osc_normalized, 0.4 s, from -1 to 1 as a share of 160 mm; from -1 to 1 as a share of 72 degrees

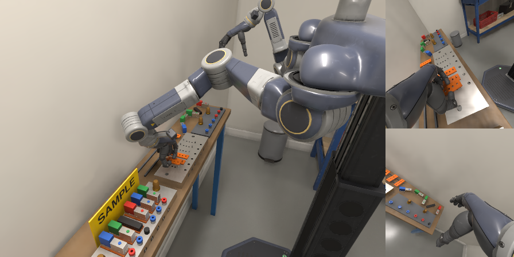R 375 -434 324, 0 0 -100, 100 0 0, 96, tips 15 -12 123, 21 106 124, 4 106 125, -13 107 122, -28 104 102. L 453 78 36, -22 0 -97, 0 100 0, 11, tips 17 -28 106, 18 -63 108, 7 -44 64, -10 -42 57, -22 -41 52. Base. Camera 156 661 581, 30 -80 -52, -93 -36 2

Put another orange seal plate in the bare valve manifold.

[0.000, 0.000, 0.000, 0.000, 0.000, 0.000, -1.00, 0.000, 0.000, 0.000, 0.000, 0.000, 0.000, 0.000, 0.000, 0.000, 0.000, 0.000, 0.000, 0.000, 0.000, 0.000, -0.016, 0.000, -0.031, -0.048, -0.029, -0.052, 1.00, 0.000, 0.000, 0.000, 0.000, 0.000, 0.000, 0.000, 0.000, 0.000, 0.000, 0.000, 0.000, 0.000, 0.000, 0.000, 0.000, 0.000, 0.000]
